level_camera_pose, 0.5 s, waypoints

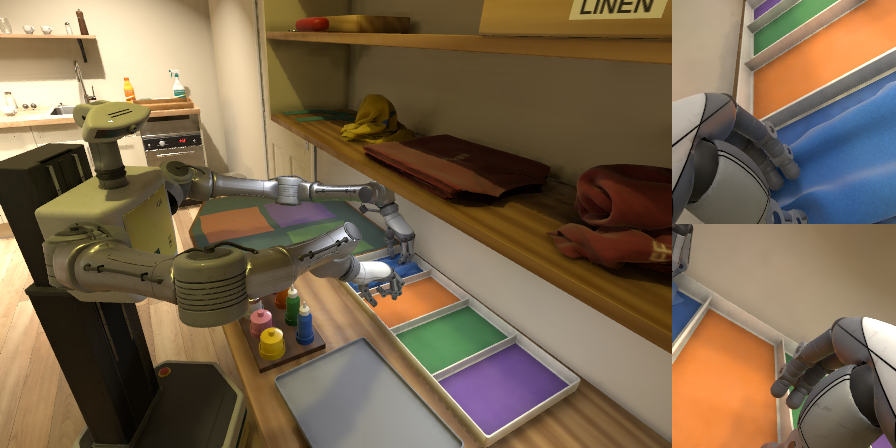R 136 617 776, 30 95 9, 91 -31 26, 38, tips 14 23 134, 25 78 135, 7 78 136, -11 43 72. L 218 666 1053, 0 100 0, -65 0 76, 26, tips 15 -30 134, 26 -72 135, 7 -72 135, -11 -43 71. Base. Camera 699, 1 46 89, 100 -2 0
R534654444530595509591469526038t500500500i500500500m500500500r500500500 L555667513500600500435500576026t500500500i500500500m500500500r500500500 B500500500

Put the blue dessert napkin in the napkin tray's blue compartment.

R534654444529595508592470526038i501500500m500500499 L558659510500600500434500575026r500500499
